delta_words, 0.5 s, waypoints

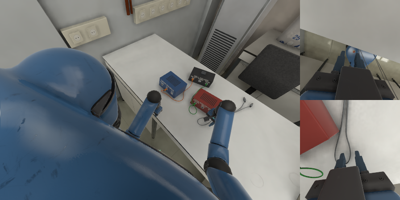R 412 757 294, 0 100 0, 53 0 -85, 31. L 30 727 350, 4 100 6, 74 2 -67, 31. Base. Head 42 58. Camera 794, 0 85 53, 100 0 0

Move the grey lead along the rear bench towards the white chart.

R left 4 down 25 near 3 cw 8 L right 0 B500500500
